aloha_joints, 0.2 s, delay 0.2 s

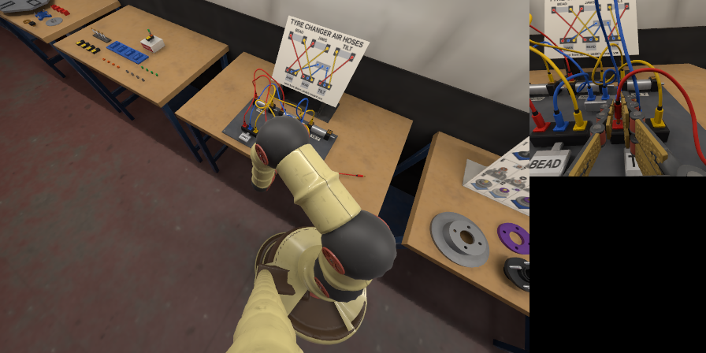R joints -43 19 54 99 -113 76 -7, 575 171 93, 91 -37 -19, -38 -93 0, 12. Torso joints 246. Base. Camera 36 206 854, 41 7 -91, 18 -98 0
[-0.751, 0.331, 0.946, 1.728, -1.978, 1.322, -0.121, 0.09, 0.246, 0.000, 0.000, 0.000]

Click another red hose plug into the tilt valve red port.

[-0.751, 0.344, 0.951, 1.719, -1.980, 1.325, -0.114, 0.00, 0.246, 0.000, 0.000, 0.000]
